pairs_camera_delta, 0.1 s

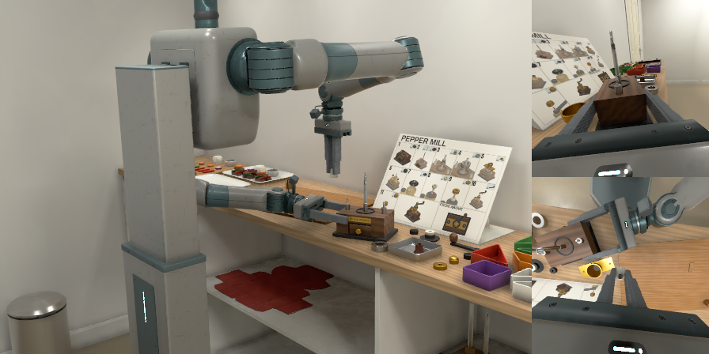R 220 -23 2047, 4 97 23, -58 -16 80, 20. L 261 118 1936, 88 16 -46, -48 21 -85, 100. Base. Camera 607, -3 -97 -22

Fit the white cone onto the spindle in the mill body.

R: position x=+12 y=-23 z=-29 rotation rx=-0.1 ry=+10.6 rz=+2.7 grip=-13 | L: position x=+1 y=+0 z=+1 rotation rx=+0.0 ry=-0.6 rz=+0.0 grip=-10 | base forward=+0 left=+0 turn_left=+0.0
